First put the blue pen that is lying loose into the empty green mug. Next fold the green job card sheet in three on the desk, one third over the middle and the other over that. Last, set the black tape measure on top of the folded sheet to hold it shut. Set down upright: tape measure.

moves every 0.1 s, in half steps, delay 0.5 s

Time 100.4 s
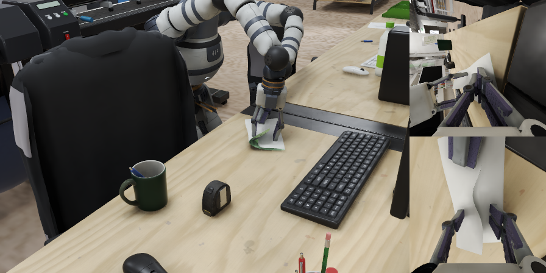C528 R539644527494600500599506486056e512549574 L537643553456545422522589539000e580587655

R520506498502500508500 L518502497
R520506496 L520502496
R514508498502498506500
hold
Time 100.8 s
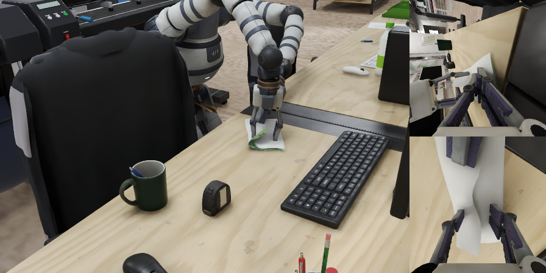C528 R539644527496600500599504486055e512548574 L537643553456545422522589539000e580586655

R502512499501500502497
hold
hold
hold
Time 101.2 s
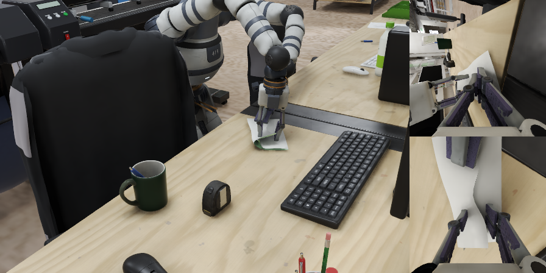C528 R542643527493600501599507486027e514552574 L540643553456545422522589539000e580586656

L502500499
hold
hold
hold
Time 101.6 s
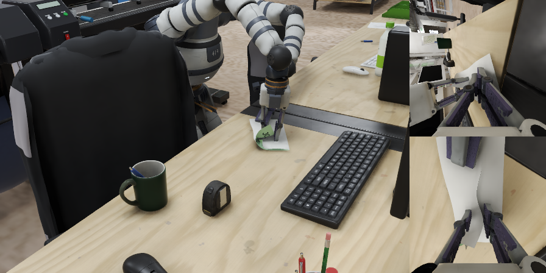C528 R543643527493600501599507486024e514552574 L540643553456545422522589539000e580586655

hold
hold
L501504498
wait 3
R498512501501500502540 L501506498
R499508502502498506540 L501512498
R497488509504490520540
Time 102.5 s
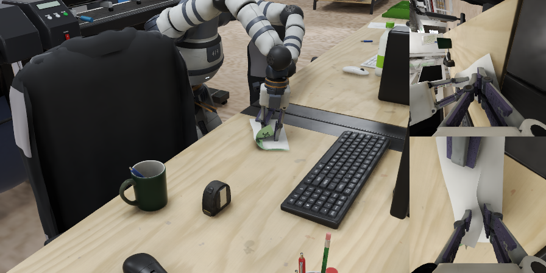C528 R543643527493600501599507486024e514552574 L540643553456545422522589539000e580586655

R494470514505482536540
R493468512503484539540
R493484506502492529540
R480514502501498510540
R468534499500500492540 L500510500
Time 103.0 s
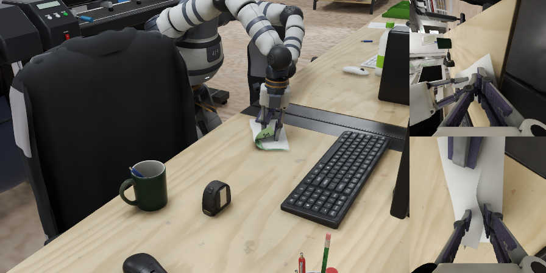C528 R543643527489599501599511488025e515553575 L540644553456545422522590539000e580587656

R471546500499500475540
R485544500498500467539 L500508500
R498536501499500475500 L502494499
L507474502
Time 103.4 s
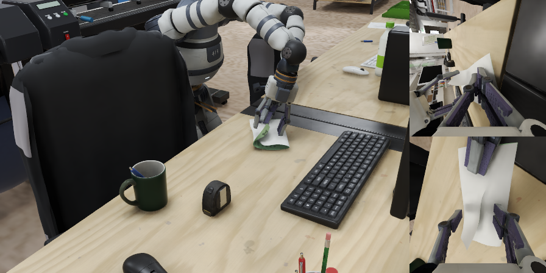C528 R541639529472596501596528495065e518557576 L540644553456544422522590539000e580587655

R498508499 L520450517
L535434533
L556436546
L564444546
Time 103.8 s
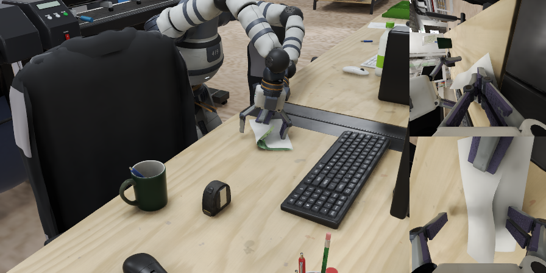C528 R537646529487599501599513495115e515552576 L540644553456544422522590539000e580587656

L547466530
hold
L502498501
hold
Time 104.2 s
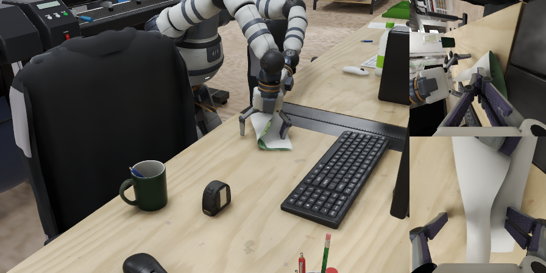C528 R537647529491600501599509495114e513550575 L546633558456545422522589539000e584576662

hold
hold
hold
R482506495 L481504479
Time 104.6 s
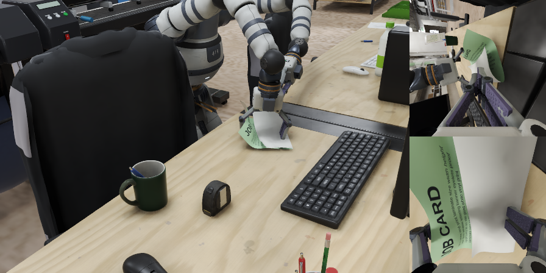C528 R537647529491600501599509495114e513550575 L552628562456545422522589539000e586572666

R467506489 L463506459
R453506483 L445506443
R452506481 L445506441
R453506483 L445506441
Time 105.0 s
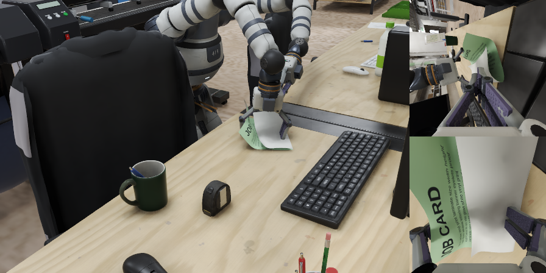C528 R537647529491600501599509495114e513550575 L552628562456545422522589539000e586572666

R456506484 L448512445
R467508489 L459526454
R482508495 L473544466
L489558478
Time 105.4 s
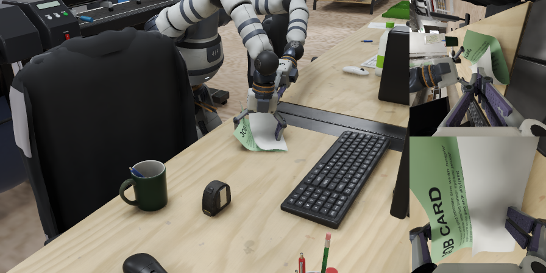C528 R532647527491600500599509495115e511549574 L545629555456545423522589539000e583573660

L496562487
L500556492
L499546496
L499528498
